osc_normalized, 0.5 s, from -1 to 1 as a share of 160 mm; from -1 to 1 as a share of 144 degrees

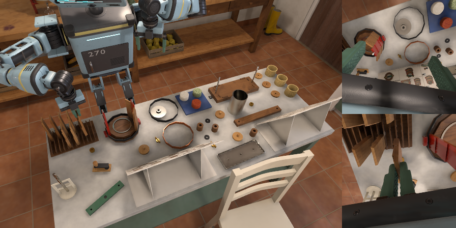R 456 -229 226, 0 0 -100, -18 98 0, 6. L 361 186 430, 0 0 -100, 49 87 0, 110. Base. Camera 1258 -109 1094, -57 26 -78, 39 92 3

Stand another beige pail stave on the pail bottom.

[0.220, 0.564, 0.043, -0.001, -0.002, 0.341, 1.00, 0.000, 0.000, 0.000, 0.000, 0.000, 0.000, -1.00, 0.000, 0.000, 0.000]
